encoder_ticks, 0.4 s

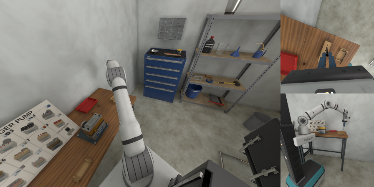R joints 31 52 56 0 73 14, 663 -359 946, 0 0 -100, -70 -71 0, 9. Torso joints 455. Base. Head -51 40. Camera -22 84 1496, 48 -59 -65, -77 -63 0
2399,2635,2683,2050,2875,2206,9,455,0,0,2048,1470,2505

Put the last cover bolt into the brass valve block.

2348,2461,2893,2049,2836,2198,0,455,0,0,2048,1470,2505
